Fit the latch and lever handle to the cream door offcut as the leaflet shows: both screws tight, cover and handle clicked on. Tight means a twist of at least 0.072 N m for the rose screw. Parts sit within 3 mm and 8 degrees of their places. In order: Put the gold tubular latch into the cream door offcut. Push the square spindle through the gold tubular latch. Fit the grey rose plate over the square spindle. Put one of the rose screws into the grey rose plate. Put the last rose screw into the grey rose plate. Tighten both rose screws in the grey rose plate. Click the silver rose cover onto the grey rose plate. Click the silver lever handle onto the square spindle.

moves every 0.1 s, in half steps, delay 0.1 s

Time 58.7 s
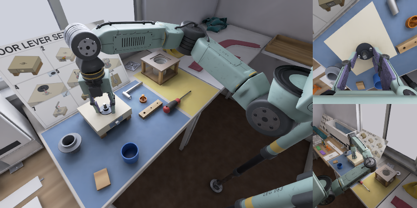C549 R456603339500600500595500531047e531557387

R504502502500406500484e500510502
R502502502500440500500
R502498502500476500500
hold
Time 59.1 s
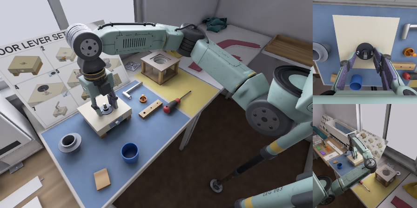C549 R456603340500600500565500576046e531559388

R500498500500504500500
R498500500500528500500
R498500498500554500500
R496498498500570500500e502486498
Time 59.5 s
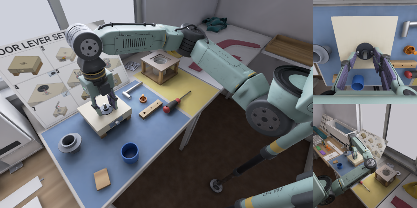C549 R456603340500600500578500563046e531559387

R496498498500572500500
R496498500500570500500
R498498500500562500500e500488498
R498498498500538500500
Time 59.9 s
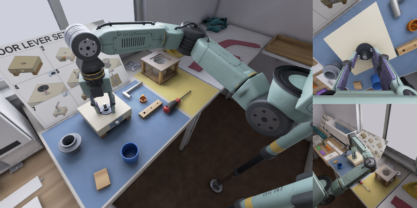C549 R455603339500600500598500518039e531556387

R500498498500508500513
R502498500500460500500
R506498501500418500500e500510502
R506500503500398500500
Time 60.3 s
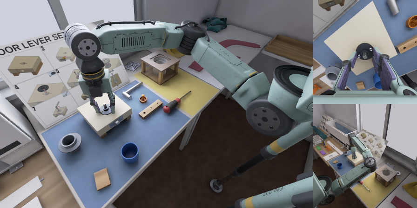C549 R456603339500600500592500540050e531557387

R504500502500406500484e504510504
R502502502500438500500
R502500502500474500500
hold
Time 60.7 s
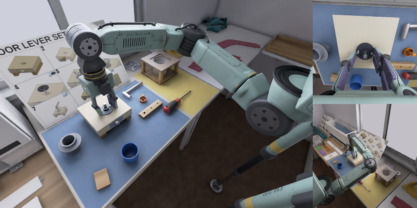C549 R456603340500600500564500576046e531559388

R500500500500506500500
R498500500500530500500
R498500498500554500500
R496500498500570500500e500488498
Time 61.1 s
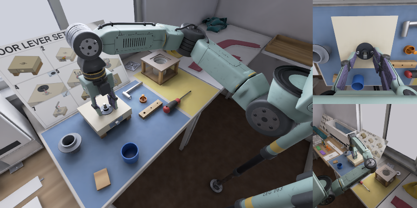C549 R456603340500600500578500563046e531559387

R496500498500572500500
R496500500500570500500
R496500500500562500500
R498500500500538500500e502488498
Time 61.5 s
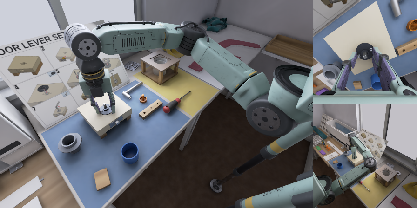C549 R455603339500600500598500517039e531557387

R500500498500508500513
R504498500500460500500
R506498501500418500500
R506500503500398500500e502514504
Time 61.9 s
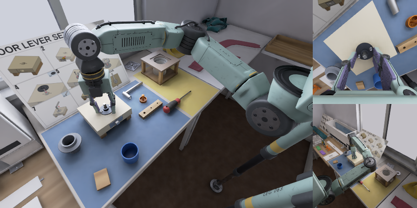C549 R456603339500600500592500540052e531557387

R504502502500406500483
R502500502500440500500
R500500502500476500500
hold
